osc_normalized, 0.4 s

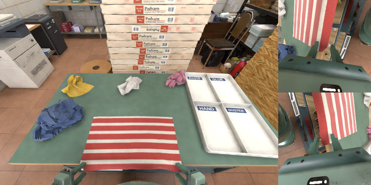R 201 -183 826, 64 34 -69, 73 -1 68, 40. L 204 263 821, 67 -26 -69, -72 1 -70, 40. Base. Head 0 48. Camera 118 0 1458, 67 0 -74, 0 -100 0

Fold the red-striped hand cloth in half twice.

[0.044, 0.001, -0.006, -0.014, 0.000, 0.000, 0.20, 0.044, 0.013, 0.006, -0.014, 0.000, 0.000, 0.20, 0.000, 0.000, 0.000, 0.000, 0.000]
